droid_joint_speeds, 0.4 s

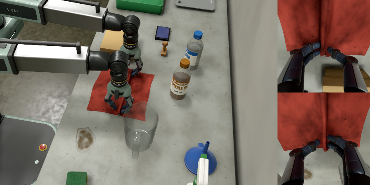R joints -8 90 214 0 -89 9, 681 -80 17, 2 0 -100, 100 -2 2, 18, tips 0 -18 145, 12 17 147, -12 17 147. L joints -4 90 214 0 -89 2, 686 130 17, 1 0 -100, -100 2 -1, 18, tips 0 18 145, 12 -17 147, -12 -18 146. Torso joints 653. Camera 824 -842 991, -6 66 -75, 99 16 6

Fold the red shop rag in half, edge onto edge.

[0.00, 0.00, -0.001, 0.00, 0.00, 0.00, 1.00, 0.000, 0.025, -0.011, 0.000, -0.020, -0.007, 0.000, -0.020, -0.007, 0.00, 0.00, 0.000, 0.00, 0.00, 0.00, 1.00, 0.000, -0.025, -0.009, 0.000, 0.018, -0.006, 0.000, 0.019, -0.006, 0.000]
